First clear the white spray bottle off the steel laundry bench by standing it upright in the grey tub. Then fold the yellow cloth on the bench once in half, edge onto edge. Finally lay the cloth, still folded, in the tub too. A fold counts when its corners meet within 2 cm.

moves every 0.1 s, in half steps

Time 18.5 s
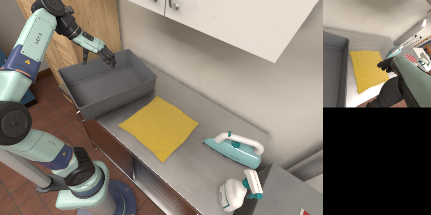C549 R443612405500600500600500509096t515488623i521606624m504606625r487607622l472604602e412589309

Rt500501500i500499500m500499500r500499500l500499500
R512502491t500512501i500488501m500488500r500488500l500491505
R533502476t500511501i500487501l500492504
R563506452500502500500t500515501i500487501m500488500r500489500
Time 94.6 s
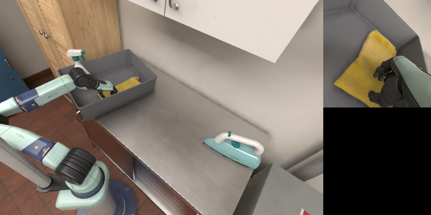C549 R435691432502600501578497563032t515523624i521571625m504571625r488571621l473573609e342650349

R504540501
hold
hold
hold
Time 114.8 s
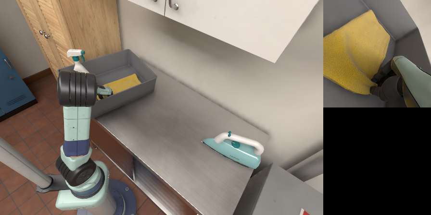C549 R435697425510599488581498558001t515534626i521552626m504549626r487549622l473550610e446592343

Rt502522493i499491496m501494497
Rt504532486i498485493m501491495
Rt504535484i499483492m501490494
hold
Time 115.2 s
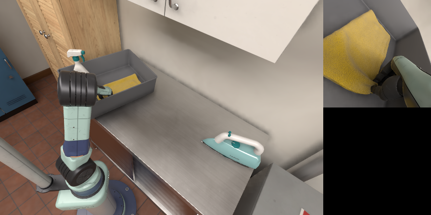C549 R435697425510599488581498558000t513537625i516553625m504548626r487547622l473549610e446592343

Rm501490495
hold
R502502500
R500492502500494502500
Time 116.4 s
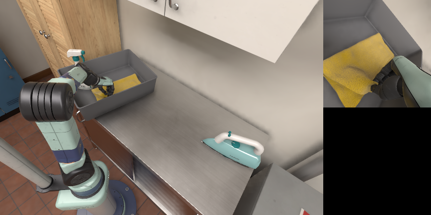C549 R434683431504600497562500578000t514538625i516554626m503546625r487547622l473549610e435588326

R500458525508476506500
R500474516505484505500
hold
Rm501498499
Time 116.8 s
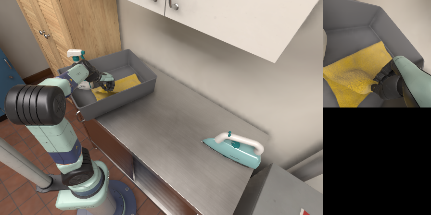C549 R434678435501600501553499585000t515540625i516555626m504540622r487547622l473549610e430587322

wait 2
R500500500
hold
R495498505500496500500
R489496515500490500500
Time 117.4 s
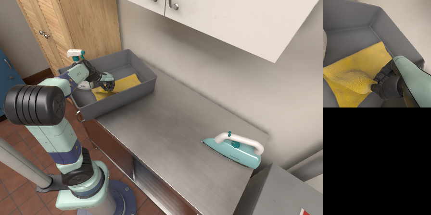C549 R434677435501600501552499585000t515539625i517555626m505541622r487547622l473549610e430587322

R480492527500478500500
R470490540500468500500e563506530
R464488549500462500500
R463488552500460500500
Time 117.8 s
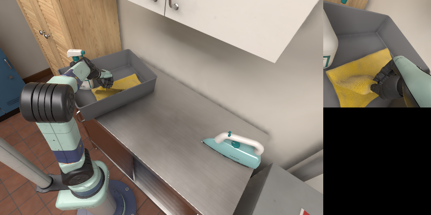C549 R430676440501600501540499592000t515540625i517555626m505541622r487547622l473549610e438588326

R464488549500462500500
R470492540500468500500
R480494527500478500500
R490496517
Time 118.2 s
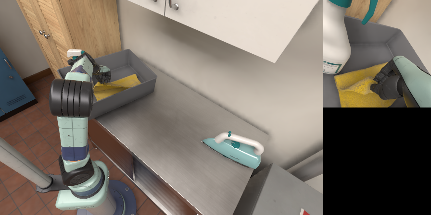C549 R426675447501600501523499597000t516540625i517555626m505540622r487547622l473549610e448590332

R496498507
hold
hold
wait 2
R506502492500508500500
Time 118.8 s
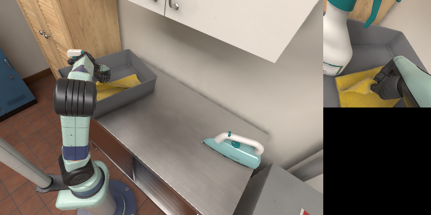C549 R425674448501600501521499598000t516540625i517555626m505540622r487547622l473549610e449591333

R512506483500516500500
R520512471500530498500
R526516463497538497500
R527522459497546495500
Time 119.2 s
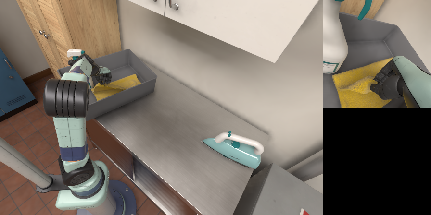C549 R427676444501600501533499595000t516540625i517555626m505540622r487547622l473549610e444589330

R531524456497548495500
R527530457497550495500
R525532457497550495500
R523536460497550495500
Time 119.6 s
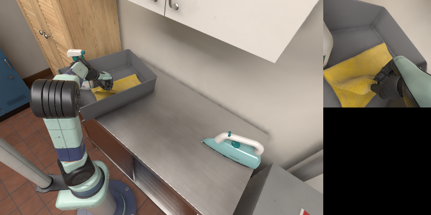C549 R432680437504600498556500583000t515540625i517555626m505540622r487547622l473549610e439588329

R520536462497548495500
R515532470497540497500
R511526477497530497500
R507516486500518498500
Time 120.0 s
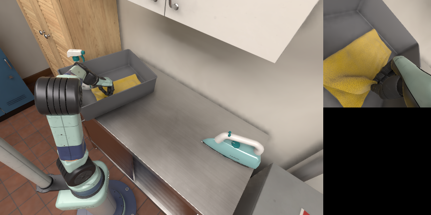C549 R435685432505600496573499568000t515540625i517555626m505540622r487547622l473549610e440589333

R504508491500510498500
hold
hold
hold
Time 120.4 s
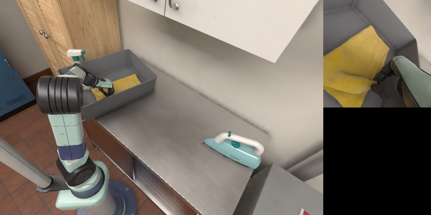C549 R435686431506600495576499565000t515540624i517555626m505540622r487547622l473549610e440589333

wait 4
R498514499500502500500
R497526495502504500500
R494538493
R494540493504504499500
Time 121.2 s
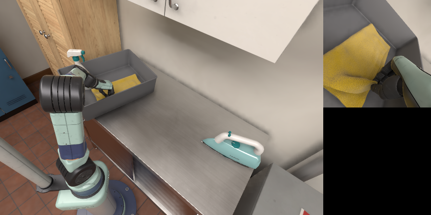C549 R435689430506600496577498564000t515540624i517555626m505540622r487547622l473549610e441589335

R495536495
R495532497502504500500
R498522499
hold
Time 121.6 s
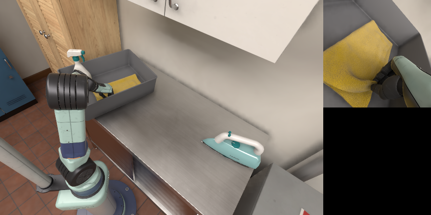C549 R434694430506600497578497562000t515540624i517555626m505540622r487547622l473549610e443590339

R500506500
hold
hold
hold
hold
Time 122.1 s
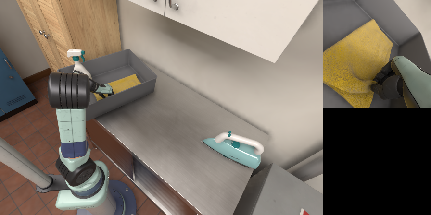C549 R434695430506600497578497562000t515540624i517555626m505540622r487547622l473549610e443590339

R500498500t503526488i503482493m500501500r500502500l499502500
R500494500t501509496i503495497m499512503r499511501l497510501
R498492499t500491499i502510499m500527505r499520501l498518501
R495492497t498482500i499514499m500529505r500521500l499519500
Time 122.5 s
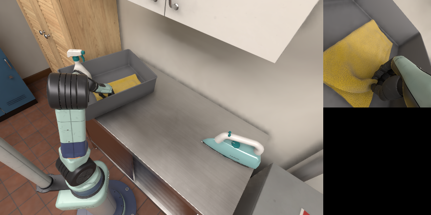C549 R434694430506600497578497562005t516538623i521560625m505557626r487561622l470562611e443590339

R495496495t499479501i499515499m499517501l502514499
R492498494t499487501i500509500m499509499
R492500494t500496500i500503500m499503499l501504499
R492500494t500501500m500502500
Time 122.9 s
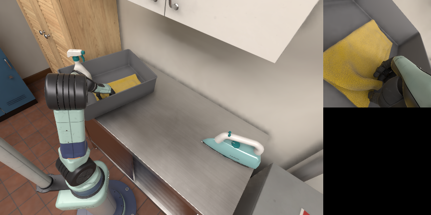C549 R433694429506600497579497562034t515522624i521571625m504571626r487571622l472572609e442590338

R492500494i500499500
R492500494
R492500494
R493500496
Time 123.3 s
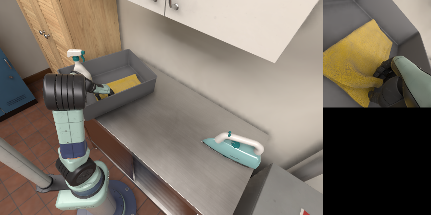C549 R432694428506600497579497562032t515523624i521571625m504570626r487571622l472573609e441590337

R495500497
hold
hold
hold
R495500495t500491500i500509500m500509500r500509500l501507500
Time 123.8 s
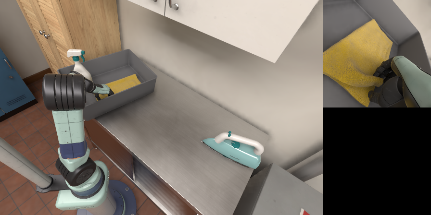C549 R431694428506600497579497562032t515523624i521571625m504570626r487571622l472573609e441590337

R491502490
R486502485l500507500
R486502483
R484502483
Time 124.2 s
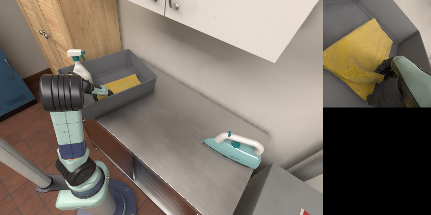C549 R429694425506600497578497562049t515515624i521579625m504579626r487580622l473581609e440589336

R486502483l500501500
R486502485
R486502485
R489502490
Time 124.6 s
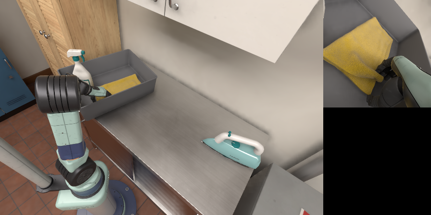C549 R427695423506600497578497562050t515514624i521580625m504579626r487580622l473582609e438589334

hold
hold
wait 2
R507500503t500505500i500495500m500494500r500495500l500495500
R514500505
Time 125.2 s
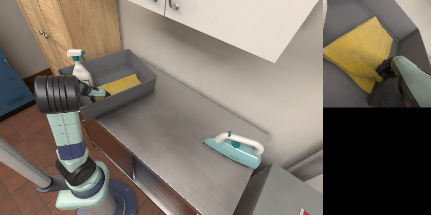C549 R427695423506600497578497562049t515515624i521579625m504578626r487579622l473581609e438589334

R520500508t500505500i500495500r500495500l500495500
R523500509t500504500i500495500m500494500r500495500l500495500
R521500510t500504500i500495500m500494500r500495500l500495500
R516500508t500504500i500495500m500494500r500495500l500495500
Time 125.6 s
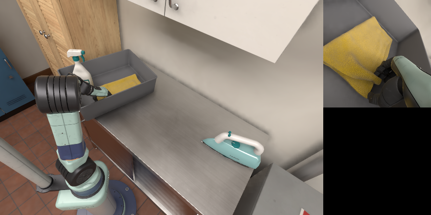C549 R430695424506600497579497562035t515521624i521572625m504570626r487572622l473574609e438589334

R514500507t500504500i500495500m500494500r500495500l500495500
R512500506t500504500i500495500m500494500r500495500l500495500
R512500506t500504500i500495500m500494500r500495500l500495500
R512500506t500504500i500495500m500494500r500495500l500495500
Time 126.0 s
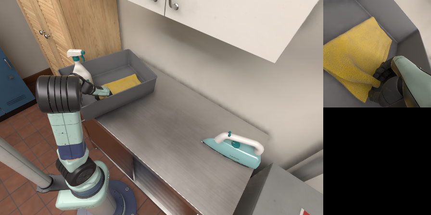C549 R432695425506600497579497562025t515525624i521567625m504564626r487567622l473569609e439589334

R512500506t500505500i500495500m500494500r500495500l500495500
R512500506t500505500i500495500m500494500r500494500l500495500
R511500504t500505500i500495500m500494500r500494500l500495500
R511502504t500505500i500495500m500494500r500494500l500495500
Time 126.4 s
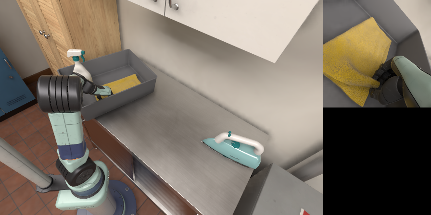C549 R433695426506600497578497562013t515530624i521561625m504557626r487560622l473563609e439589334

R509502504t500505500i500495500m500494499r500494500l500495500e509502502
R507502504t500505500i500494500m500494499r500494500l500495500e509502502
R505500503t500505500i500494500m500494500r500494500l500495500e508502500
R505500503t499505500i500494500m500496500r500494500l500495500
